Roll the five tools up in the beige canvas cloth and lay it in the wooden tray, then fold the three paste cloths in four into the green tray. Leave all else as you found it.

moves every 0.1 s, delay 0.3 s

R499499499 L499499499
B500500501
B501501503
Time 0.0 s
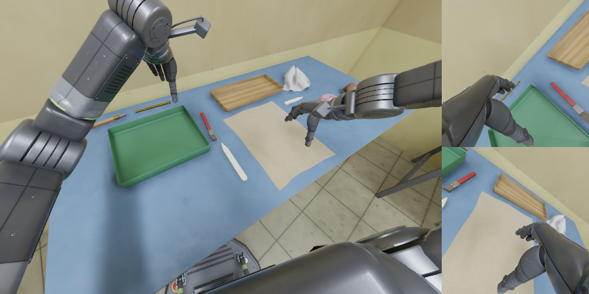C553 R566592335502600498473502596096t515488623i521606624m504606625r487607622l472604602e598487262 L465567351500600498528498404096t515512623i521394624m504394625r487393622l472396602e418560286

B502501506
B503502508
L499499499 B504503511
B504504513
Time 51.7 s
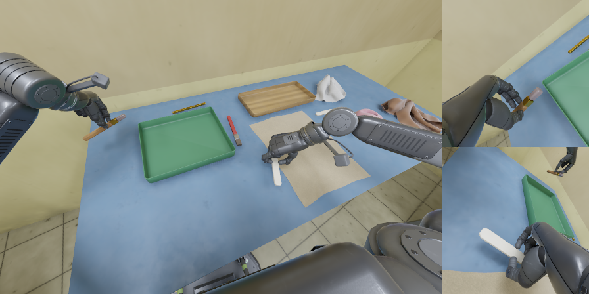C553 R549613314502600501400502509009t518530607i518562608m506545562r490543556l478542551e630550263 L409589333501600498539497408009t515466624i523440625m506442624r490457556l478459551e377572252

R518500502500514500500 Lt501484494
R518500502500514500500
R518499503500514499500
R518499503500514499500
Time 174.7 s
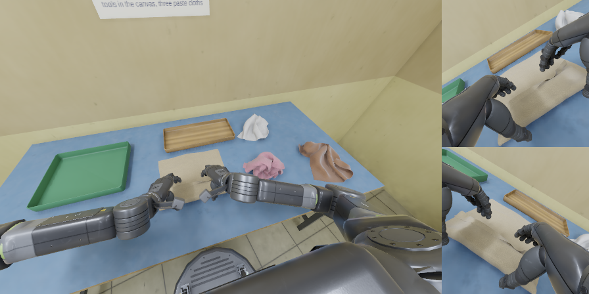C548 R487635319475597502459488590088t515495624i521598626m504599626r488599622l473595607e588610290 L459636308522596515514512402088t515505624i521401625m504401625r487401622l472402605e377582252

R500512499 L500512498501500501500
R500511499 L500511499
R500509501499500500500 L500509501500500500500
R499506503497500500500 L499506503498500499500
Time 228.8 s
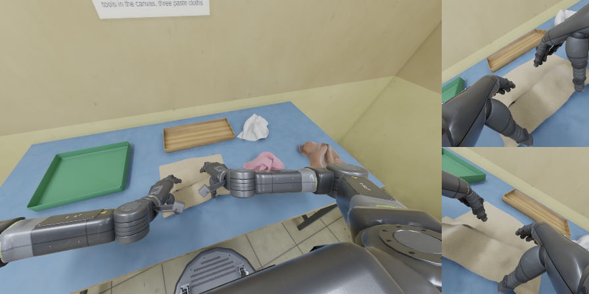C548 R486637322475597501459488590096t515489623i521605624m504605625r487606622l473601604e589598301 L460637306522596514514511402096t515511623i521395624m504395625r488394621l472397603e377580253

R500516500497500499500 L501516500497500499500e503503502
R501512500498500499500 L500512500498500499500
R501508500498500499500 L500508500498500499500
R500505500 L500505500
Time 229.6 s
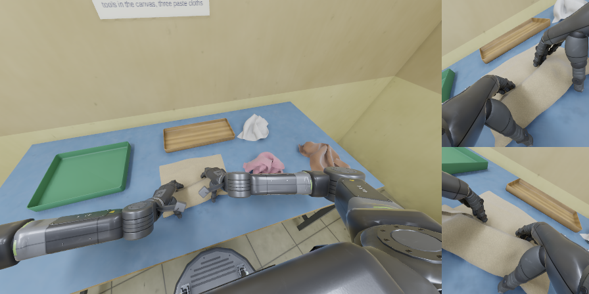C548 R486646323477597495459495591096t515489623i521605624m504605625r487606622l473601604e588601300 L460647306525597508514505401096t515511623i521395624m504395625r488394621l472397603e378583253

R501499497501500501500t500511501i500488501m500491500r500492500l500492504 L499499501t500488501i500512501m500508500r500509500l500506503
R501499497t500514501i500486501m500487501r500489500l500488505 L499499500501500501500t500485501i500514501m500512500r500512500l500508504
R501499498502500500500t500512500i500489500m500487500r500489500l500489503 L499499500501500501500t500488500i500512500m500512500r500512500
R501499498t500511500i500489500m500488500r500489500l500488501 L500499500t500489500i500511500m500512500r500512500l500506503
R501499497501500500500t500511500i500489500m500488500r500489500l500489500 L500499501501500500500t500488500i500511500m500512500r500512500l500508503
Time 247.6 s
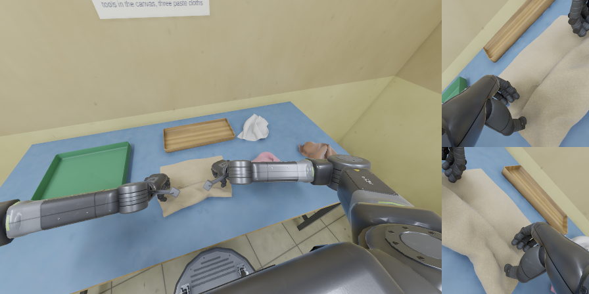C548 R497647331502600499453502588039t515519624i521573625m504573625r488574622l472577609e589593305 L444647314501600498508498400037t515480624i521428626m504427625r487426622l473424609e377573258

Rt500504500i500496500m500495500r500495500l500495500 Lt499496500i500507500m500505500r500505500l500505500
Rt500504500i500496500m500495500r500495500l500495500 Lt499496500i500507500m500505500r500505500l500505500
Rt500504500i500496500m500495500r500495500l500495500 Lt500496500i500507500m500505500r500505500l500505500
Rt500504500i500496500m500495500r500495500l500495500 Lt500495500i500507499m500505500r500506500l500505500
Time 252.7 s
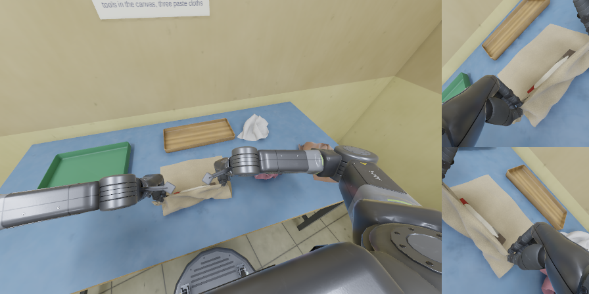C548 R501631320506599485453516587000t516539626i521552626m504548626r488547622l472549610e590587308 L447631301505599484508484402000t514462625i522450626m504454625r487453622l472451609e374563256

R504497487496500499500 L503496487496500499500
R503497491497500499500 L502497491
hold
L501499498
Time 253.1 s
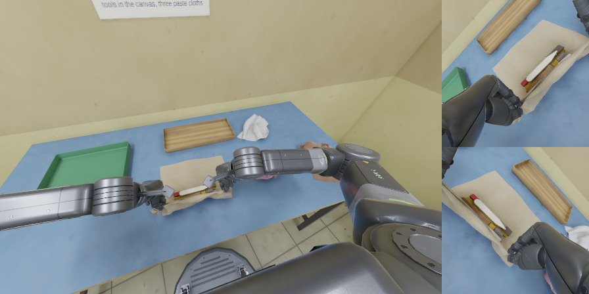C548 R503630312508597478454523585000t516539626i521552626m504548626r488547622l472549610e591586308 L449629294507597477507476403000t514462625i522450626m504454625r487453622l472451609e373561256

R500499499
hold
hold
hold
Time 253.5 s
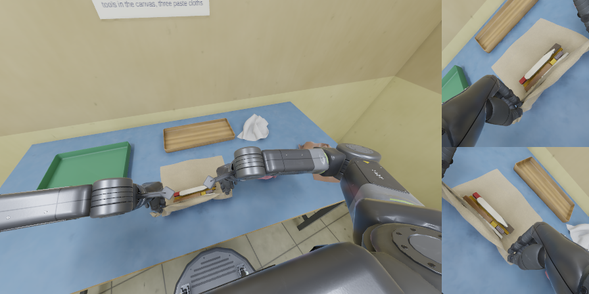C548 R504629311509597476454526585000t516539626i521552626m504548626r488547622l472549610e591586308 L450629292507597475507475403000t514462625i522450626m504454625r487453622l472451609e373561256

hold
hold
hold
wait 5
R499497501 L500496501
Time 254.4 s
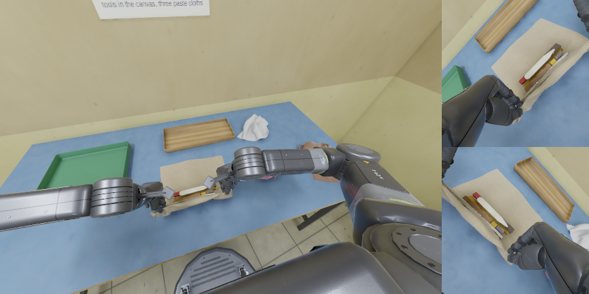C548 R504629311509597476454526585000t516539626i521552626m504548626r488547622l472549610e591586308 L450629292507597475507475403000t514462625i522450626m504454625r487453622l472451609e373561256

R498494503501500500500 L500493503
R498490505 L499490506501500500500
R498488506502500501500 L498488507502500500500
R497487508502500501500 L498487508
R497487509502500501500 L498487509502500501500
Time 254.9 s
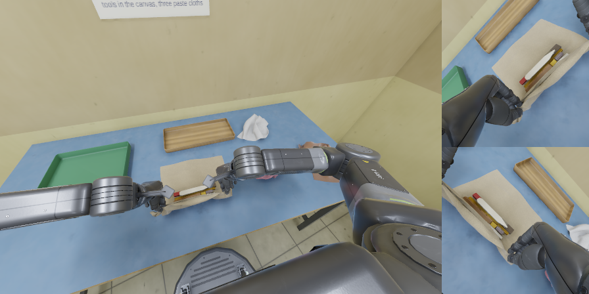C548 R503628312509597476454525585000t516539626i521552626m504548626r488547622l472549610e590585309 L450627293507597476507475403000t514461625i522450626m504454625r487453622l472451609e373560256

R497488510502500500500 L497488509502500501500
R497488510502500501500 L496489510502500501500
R497489511502500501500 L496490511502500501500
R497490512503500501500 L496490511503500501500
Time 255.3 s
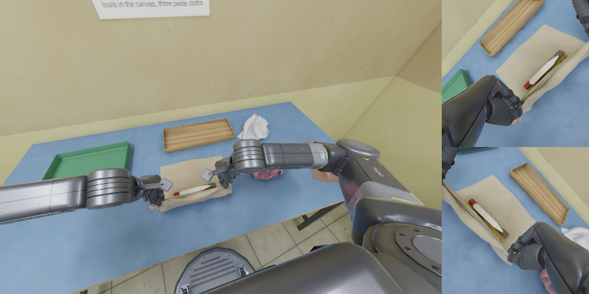C548 R502623315508597479454523586000t516539626i521552626m504548626r488547622l472549610e589583311 L449623297506597478507478403000t514461625i522450626m504454625r487453622l472451609e373558256

R497492512 L497491511503500501500
R497492511503500501500 L496491511503500500500
R497492510503500501500 L497492510502500500500
R498493508 L497493509502500501500
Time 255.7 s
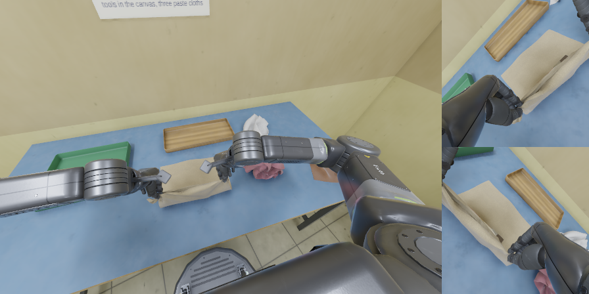C548 R501620320507598482453519586000t516539626i521552626m504548626r488547622l472549610e588581312 L447619301505598481508481402000t514461625i522450626m504454625r487453622l472451609e373556256

R498495506 L499495506502500501500
R499496504501500500500 L499496504
hold
hold
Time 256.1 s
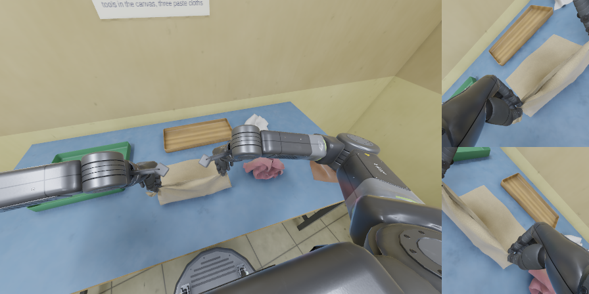C548 R500617324506599485453517587000t516539626i521552626m504548626r488547622l472549610e588580312 L446617305505599484508483402000t514461625i522450626m504454625r487453622l472451609e373555256

L500499500
hold
hold
hold
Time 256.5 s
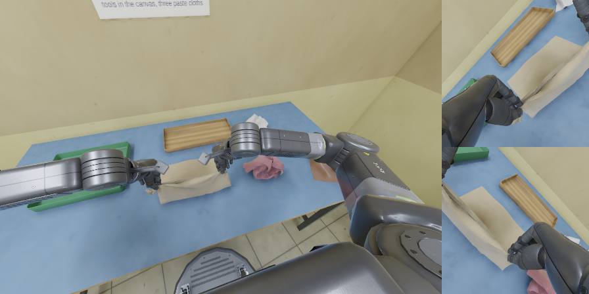C548 R499616325506599485453516587000t516539626i521552626m504548626r488547622l472549610e587580313 L446616306504599485508484402000t514461625i522450626m504454625r487453622l472451609e373555256

R500497501 L500497500
R499495503501500500500 L499496501501500500500e500494500
R498493504 L498493504e500493500
R498492505501500501500 L498492505501500500500
R499491505502500501500 L498491506502500500500
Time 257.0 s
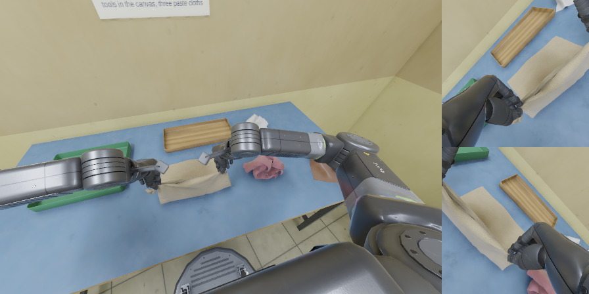C548 R499616325506599485453516587000t516539626i521552626m504548626r488547622l472549610e587580313 L446616307504599485508485402000t514461625i522450626m504454625r487453622l472451609e373554256

R499492505 L499491505
R499492505 L499492505502500501500
R499492504501500500500 L499493504
R499494503 L499495503
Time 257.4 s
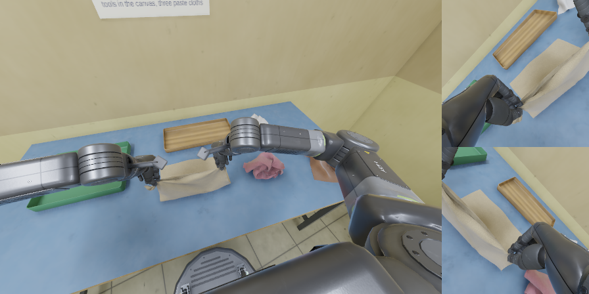C548 R499613327505599487453514587000t516539626i521552626m504548626r488547622l472549610e587579313 L445614309504599486508486401000t514461625i522450626m504454625r487453622l472451609e373552256

R499496502 L499495502
L500497501
hold
hold
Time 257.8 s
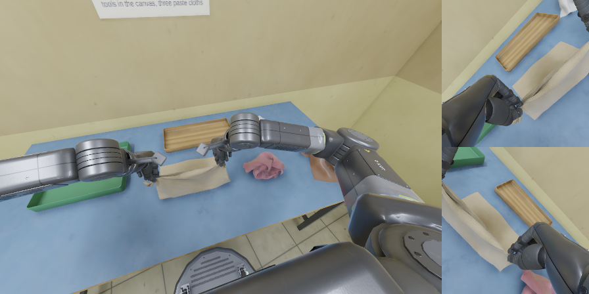C548 R498611329505599488453513587000t516539626i521552626m504548626r488547622l472549610e586577314 L444611311503599488508488401000t514461625i522450626m504454625r487453622l472451609e373551257

hold
hold
hold
hold
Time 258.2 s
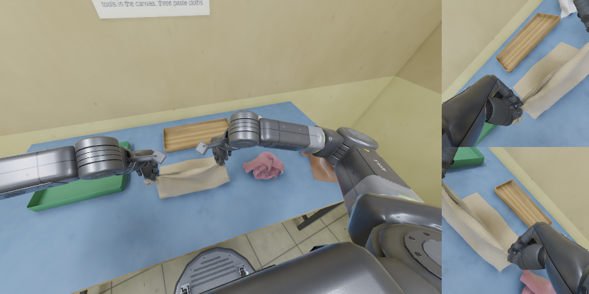C548 R498611330505599488453513587000t516539626i521552626m504548626r488547622l472549610e586577314 L444611311503599488508488401000t514461625i522450626m504454625r487453622l472451609e373551257

hold
hold
hold
hold
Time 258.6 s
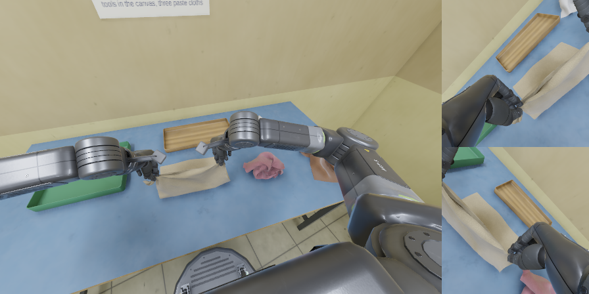C548 R498611330505599488453513587000t516539626i521552626m504548626r488547622l472549610e586577314 L444611311503599488508488401000t514461625i522450626m504454625r487453622l472451609e373551257

hold
hold
hold
hold
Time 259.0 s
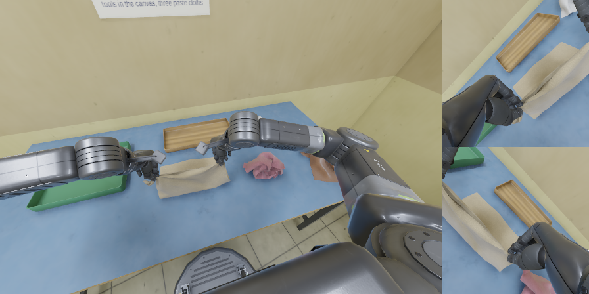C548 R498611330505599488453513587000t516539626i521552626m504548626r488547622l472549610e586577314 L444611311503599488508488401000t514461625i522450626m504454625r487453622l472451609e373551257

R500498501501500501500 L500498501
R499497503 L499497503501500500500
R499496506 L499496506
R498496507501500500500 L498496507
R498495509 L498495509501500501500
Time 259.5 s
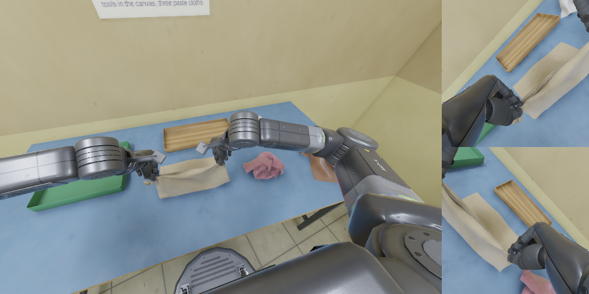C548 R498610330505599489453512587000t516539626i521552626m504548626r488547622l472549610e586577314 L444611312503599488508488401000t514461625i522450626m504454625r487453622l472451609e373551257

R497495509502500500500 L497495509502500501500
R497495509 L498495509
R497495509e499494503 L497496509
R498496508501500501500 L498496507501500500500
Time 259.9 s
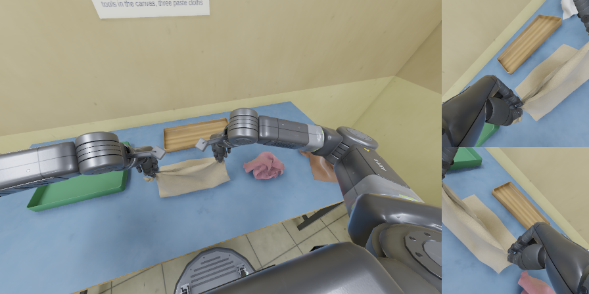C548 R497609334505599490453511588000t516539626i521552626m504548626r488547622l472549610e585577315 L443609315503599489508489401000t514461625i522450626m504454625r487453622l472451609e374550258

R499496506 L498496506
R499497504 L499496504
R499497503501500500500 L500497503501500500500
hold
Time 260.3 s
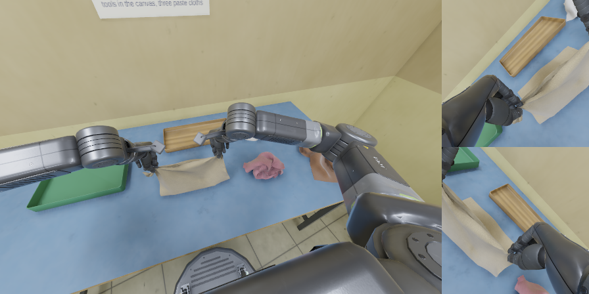C548 R496608337504600491453510588000t516539626i521552626m504548626r488547622l472549610e585575316 L442608319503600491508491401000t514461625i522450626m504454625r487453622l472451609e374550258

hold
hold
hold
R502500494499500500500 L502500493499500500500
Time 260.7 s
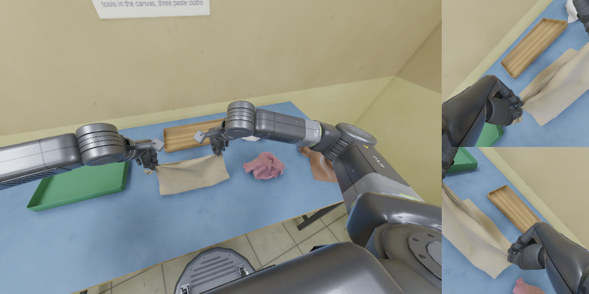C548 R495607338504600492453509588000t516539626i521552626m504548626r488547622l472549610e584575316 L442608320503600492508492401000t514461625i522450626m504454625r487453622l472451609e374550258

R504501488498500500500 L503501487498500500500
R506503480497500499500 L505503480497500499500
R507505475497500499500 L506504475497500499500e497499495
R508507472496500499500 L506506473496500499500
R508509473496500499500 L506508474496500499500
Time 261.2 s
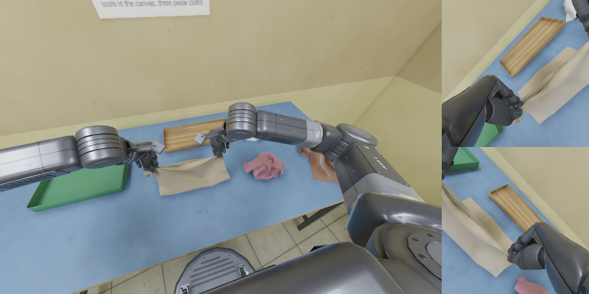C548 R497608335504599490453511588000t516539626i521552626m504548626r488547622l472549610e585575315 L443609316503599489508489401000t514461625i522450626m504454625r487453622l472451609e374550257

R508510475496500498500 L507510476496500499500
R507511476496500498500 L508512476496500499500
R507513477496500499500 L508514476495500499500
R506514478496500499500 L507515477495500499500
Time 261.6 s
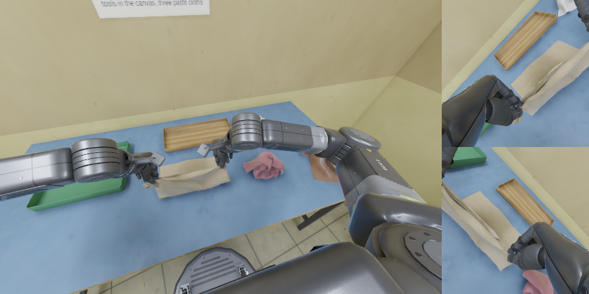C548 R499611325505599486453515587000t516539626i521552626m504548626r488547622l472549610e587577314 L445611307504599485508485401000t514461625i522450626m504454625r487453622l472451609e373550256

R506516478495500499500 L506515477496500499500
R505515478495500498500 L506515477496500499500
R506516478496500499500 L506516477496500499500e500508499
R506516479497500499500 L506517478497500499500e500508499
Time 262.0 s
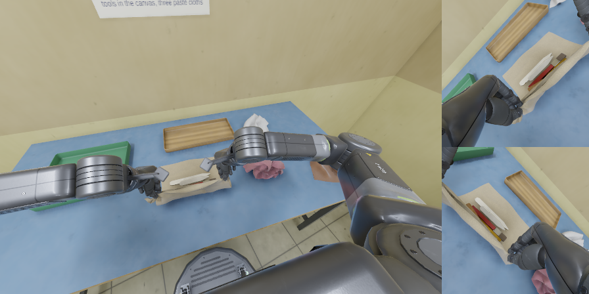C548 R502617315507598480454521586000t516539626i521552626m504548626r488547622l472549610e589581312 L448617297506598479507478403000t514461625i522450626m504454625r487453622l472451609e373555256

R507517479 L506517479498500499500
R506518480498500499500 L507518479498500499500
R506518479 L506518480
R506520479498500500500 L506518481498500499500
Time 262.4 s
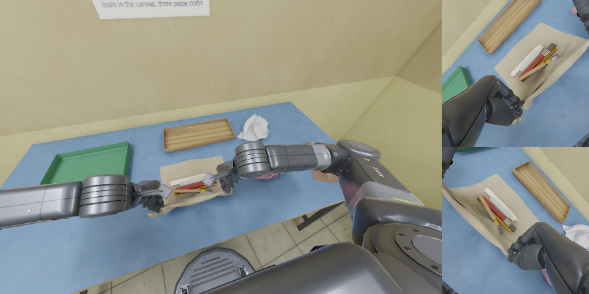C548 R504625307509596475454526585000t516539626i521552626m504548626r488547622l472549610e590585309 L451625288507596475507474404000t514461625i522450626m504454625r487453622l472451609e372559255

R506520479498500500500 L506519481
R506520480e505509492 L507520481
R506521482499500499500 L506521482499500500500
R506522484 L505522483e504516501
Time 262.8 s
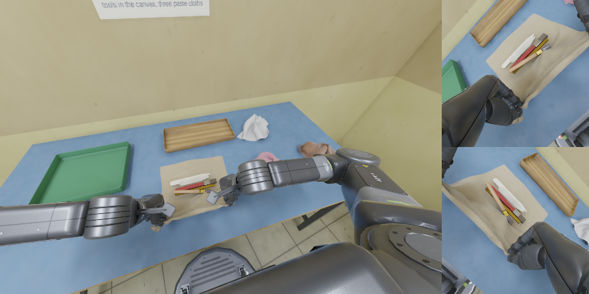C548 R507633299509596473454528584000t516539626i521552626m504548626r488547622l472549610e592589305 L453632281508596472507472404000t514461625i522450626m504454625r487453622l472451609e373565255

R504520486499500499500 L504520486499500500500
R503517488499500500500 L503517488499500500500
R502512491 L502513491
R502508494 L501508494
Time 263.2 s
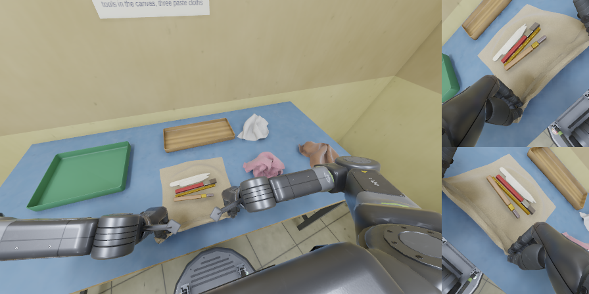C548 R509641292510595472454530584000t516539626i521552626m504548626r488547622l472549610e594593302 L455640274508595471507471405000t514461625i522450626m504454625r487453622l472451609e375571255

R501504497 L501504497
hold
hold
hold
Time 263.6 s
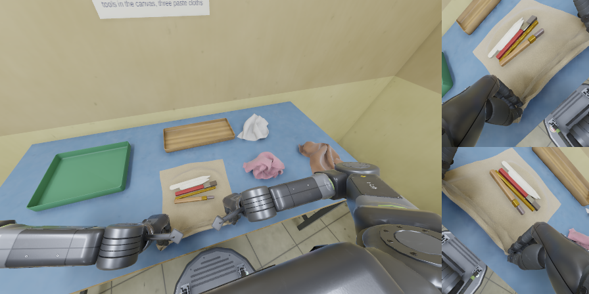C548 R509645290510595471454530584000t516539626i521552626m504548626r488547622l472549610e595595300 L456644271508595471507470405000t514461625i522450626m504454625r487453622l472451609e375575255

L500499499
hold
hold
hold
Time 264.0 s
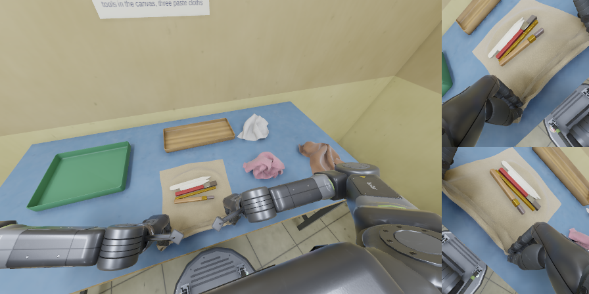C548 R509645290510595471454530584000t516539626i521552626m504548626r488547622l472549610e595595300 L456644271508595471507470405000t514461625i522450626m504454625r487453622l472451609e375575254

hold
hold
hold
hold
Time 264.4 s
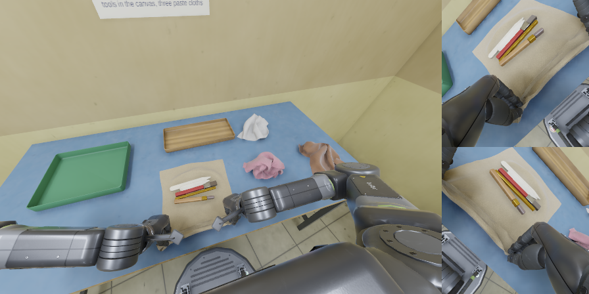C548 R509645290510595471454530584000t516539626i521552626m504548626r488547622l472549610e595595300 L456644271508595471507470405000t514461625i522450626m504454625r487453622l472451609e375575254

hold
hold
hold
hold
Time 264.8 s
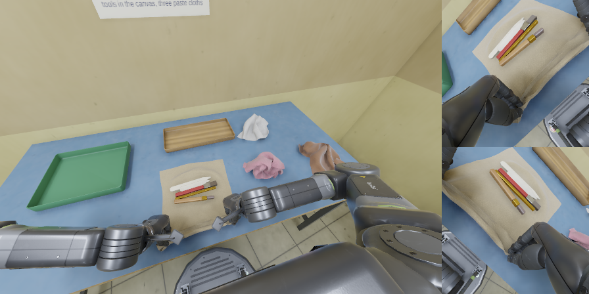C548 R509645290510595471454530584000t516539626i521552626m504548626r488547622l472549610e595595300 L456644271508595471507470405000t514461625i522450626m504454625r487453622l472451609e375575254

hold
Ri499492497
Rt500508497i499497499m500501499r499505500l499504500
Rt500496498i500510501m500512500r499510500l499513501
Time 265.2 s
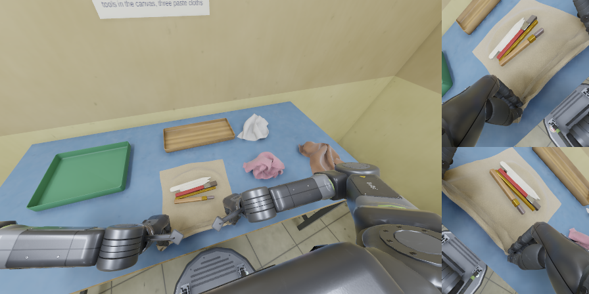C548 R509645290510595471454530584000t516539626i521552626m504548626r488547622l472549610e595595300 L456644271508595471507470405000t514461625i522450626m504454625r487453622l472451609e375575254

Rt500489499i500515501m500518500r499522502l499521501
Rt500487499i500516499m501517500r500516501l500516500
Ri500507498m500510500r501510499l501507499
Ri500505499l501502499
Rt500499500i500502500r500501499
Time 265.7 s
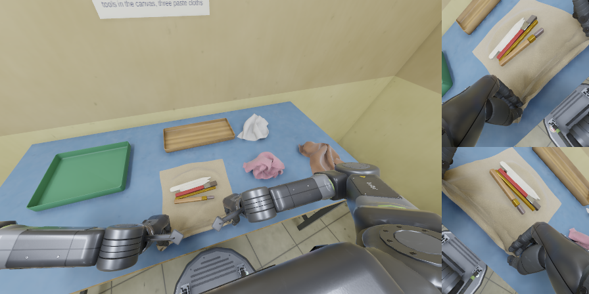C548 R509645290510595471454530584017t515531625i521563627m504564626r487565623l471567611e595595300 L456644271508595471507470405000t514461625i522450626m504454625r487453622l472451609e375575254

hold
hold
hold
hold
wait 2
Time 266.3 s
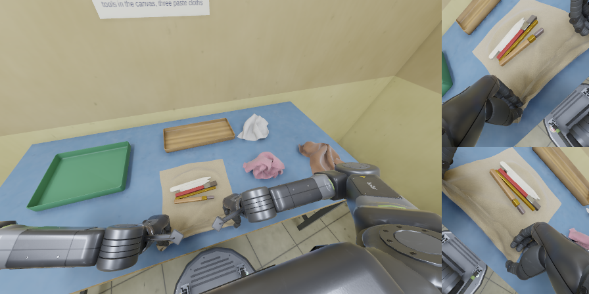C548 R509645290510595471454530584026t515526624i521567626m504568626r487568622l472569610e595595300 L456644271508595471507470405000t514461625i522450626m504454625r487453622l472451609e375575254

hold
R500499501
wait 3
R499495501498500499500
R497490503495500499500
R494485507494501499500
R491484510495502500500
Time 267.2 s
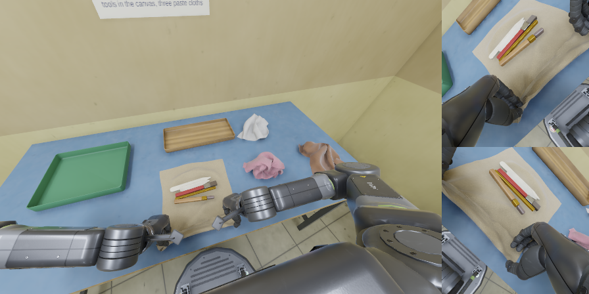C548 R509645290510595471454530584026t515526624i521567626m504568626r487568622l472569610e595595300 L456644271508595471507470405000t514461625i522450626m504454625r487453622l472451609e375575254

R486486512498504501500
R482489513501505503500
R479492514504506504500
R478494514505507504500
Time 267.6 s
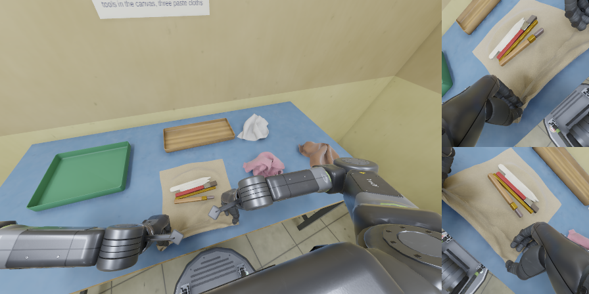C548 R507639293510593464456536582026t515526624i521567626m504568626r487568622l472569610e591593304 L456644271508595471507470405000t514461625i522450626m504454625r487453622l472451609e375575254

R477495514506507505500
R478496514506507505500
R478498513506507505500e483505505
R479501512507507505500
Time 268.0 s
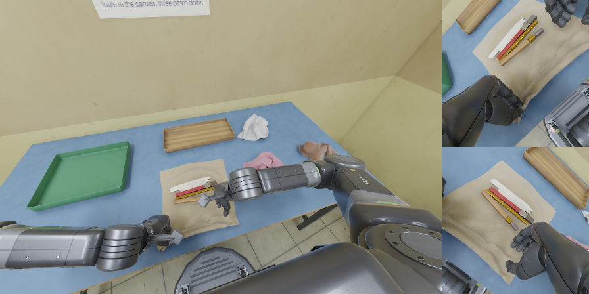C548 R498637298503595468462530587026t515526624i521567626m504568626r487568622l472569610e584595306 L456644271508595471507470405000t514461625i522450626m504454625r487453622l472451609e375575254

R479502510507507506500
R480504508507507506500
R481504508508508506500
R482505508508507505500
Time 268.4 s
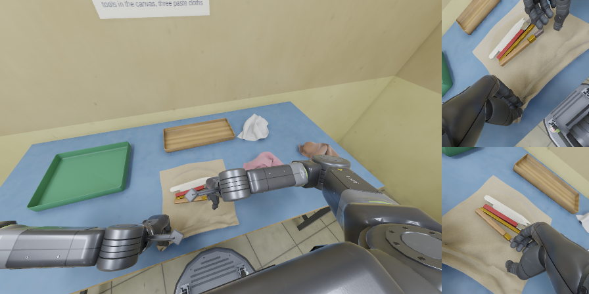C548 R490636304494597476468521592026t515526624i521567626m504568626r487568622l472569610e579597308 L456644271508595471507470405000t514461625i522450626m504454625r487453622l472451609e375575254

R483504507507506505500
R486504506506505504500
R490502505504504504500
R493502504503503502500
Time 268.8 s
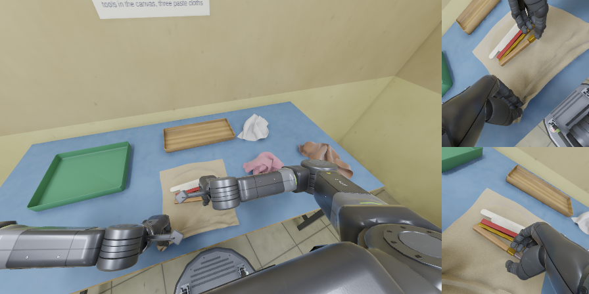C548 R482638308484598488477508597026t515526624i521567626m504568626r487568622l472569610e571603307 L456644271508595471507470405000t514461625i522450626m504454625r487453622l472451609e375575254

R496500502502502501500
R499500500
hold
hold
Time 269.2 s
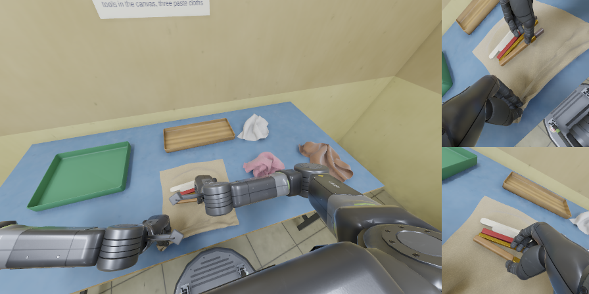C548 R477639310480598494482502598026t515526624i521567626m504568626r487568622l472569610e568605306 L456644271508595471507470405000t514461625i522450626m504454625r487453622l472451609e375575254

hold
R500501499
R500504499
R500507499500501499500
R500509499
R499509499500501499500e497501500
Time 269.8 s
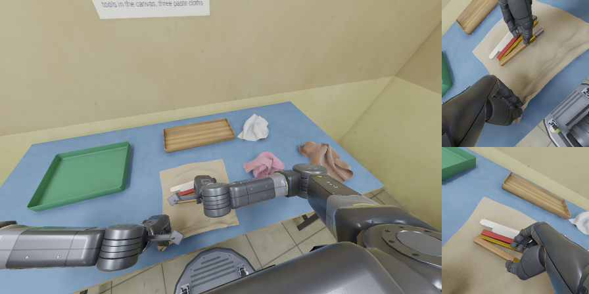C548 R477640310480598495482502598026t515526624i521567626m504568626r487568622l472569610e568605306 L456644271508595471507470405000t514461625i522450626m504454625r487453622l472451609e375575254

R499509499500500499500
R499508500501500499500
R499507500
R500504499500501499500
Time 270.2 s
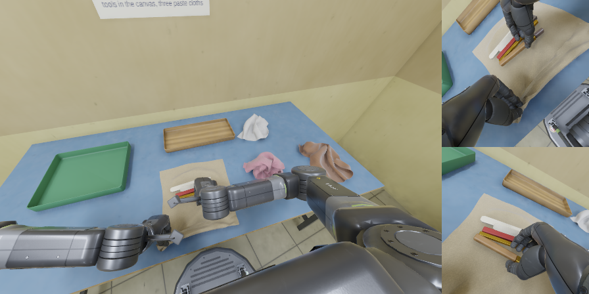C548 R477643310481598495483502599026t515526624i521567626m504568626r487568622l472569610e567606305 L456644271508595471507470405000t514461625i522450626m504454625r487453622l472451609e375575254

R500502499
hold
R500501500
hold
